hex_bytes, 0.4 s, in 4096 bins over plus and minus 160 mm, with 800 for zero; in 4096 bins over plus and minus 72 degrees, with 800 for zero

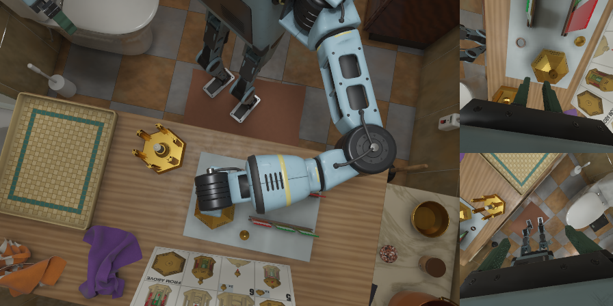R -360 600 360, 0 100 0, -73 0 68, 110. L -34 851 -1, -1 100 0, -20 0 -98, 26. Base. Camera 1028, 0 99 12, 100 0 0

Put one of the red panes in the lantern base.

800800800800800800000CF0A2A81E800800800C3E800800800
